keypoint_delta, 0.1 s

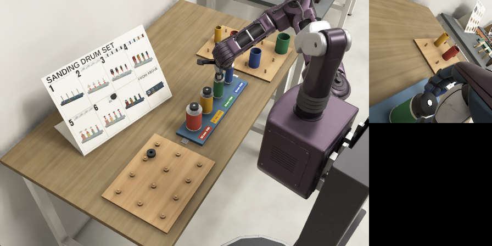R 123 990 1122, 0 100 0, 11 0 99, 40, tips 9 13 104, 21 65 105, 5 66 105, -8 36 49, -18 34 45. Base. Camera 1107, 0 74 67, 100 0 0

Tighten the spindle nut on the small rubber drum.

R500500500502500504496500496t503501500i499500500m501500500r500497504l501499503 B500500500
